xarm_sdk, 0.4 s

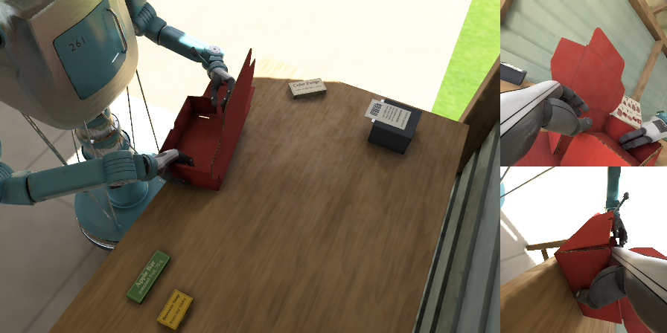R 445 -117 800, 54 13 -83, -18 98 4, 5, tips 13 38 123, 21 57 124, 4 59 124. L 408 116 857, 11 -98 -19, -93 -4 -36, 17, tips 15 -47 123, 21 -77 125, 3 -80 125. Base. Camera 857 -576 1689, -26 52 -81, 90 43 0
right.set_servo_cartesian([444.5, -117.4, 800.2, 177.5, 33.5, -171.2])
right.set_gripper_position(44)
right.move_thumb(13.1, 38.2, 123.3)
right.move_index(20.9, 57.3, 124.3)
right.move_middle(3.8, 58.9, 123.8)
left.set_servo_cartesian([408.1, 116.4, 857.0, -118.1, -66.1, -147.5])
left.set_gripper_position(148)
left.move_thumb(15.4, -47.2, 122.5)
left.move_index(21.3, -77.4, 125.2)
left.move_middle(2.8, -80.5, 124.9)
base.move(0.0, 0.0, 0.0)

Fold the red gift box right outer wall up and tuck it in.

right.set_servo_cartesian([444.2, -118.0, 783.7, 177.6, 35.1, -170.4])
right.set_gripper_position(1)
right.move_thumb(16.8, 50.1, 119.4)
right.move_index(20.9, 50.8, 122.1)
right.move_middle(3.9, 57.4, 123.3)
left.set_servo_cartesian([409.4, 116.1, 856.5, -118.2, -66.2, -147.3])
left.set_gripper_position(151)
left.move_thumb(15.3, -47.4, 122.1)
left.move_index(21.2, -77.6, 125.2)
left.move_middle(2.5, -79.9, 124.8)
base.move(0.0, -0.1, 0.0)
